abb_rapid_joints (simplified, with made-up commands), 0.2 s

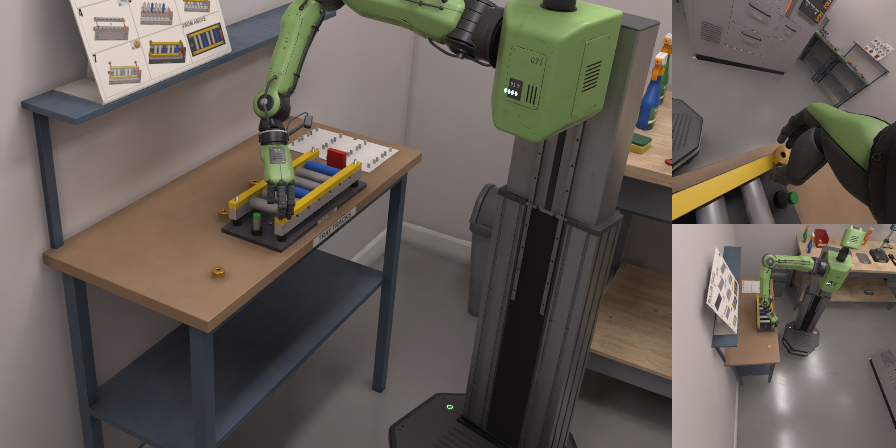R joints -56 108 97 24 62, 378 -394 89, 0 -1 -100, 57 82 -1, 39, tips 15 20 125, 24 73 125, 6 74 126, -10 40 66. Torso joints 810. Base. Camera 1485 796 964, -64 -59 -49, -70 71 5
MoveAbsJ [-56.3,108.3,97.1,23.8,62.2], v10, fine, tool0;
g_MoveTo 38.6;
Set_thumb [14.7,19.7,124.6];
Set_index [24.3,73.0,125.5];
Set_middle [6.3,73.7,125.7];
Set_ring [-10.0,40.2,65.6];
Set_torso [809.9];
Set_base [0.0,0.0,0.0];

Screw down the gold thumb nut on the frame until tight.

MoveAbsJ [-56.1,108.1,97.1,23.8,62.6], v10, fine, tool0;
g_MoveTo 38.8;
Set_thumb [14.9,19.6,124.6];
Set_index [24.2,73.8,125.4];
Set_middle [6.3,73.8,125.7];
Set_ring [-9.9,40.4,65.2];
Set_torso [808.5];
